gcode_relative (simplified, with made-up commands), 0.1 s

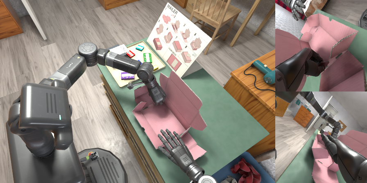R 463 -161 66, 0 47 -88, -2 88 47, 29, tips 56 104 74, 27 143 97, 4 153 102, -18 145 98, -40 122 85. L 572 113 36, 27 13 -96, 2 99 14, 0, tips 16 -39 124, 21 -54 125, 3 -50 126, -12 -47 121, -27 -49 109. Base. Camera 241 -258 876, 27 48 -84, 87 -49 0

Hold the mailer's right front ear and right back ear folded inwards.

T1 G91 G1 X2.6 Y1.9 Z-10.5 A0.0 B0.0 C0.0 S29.6
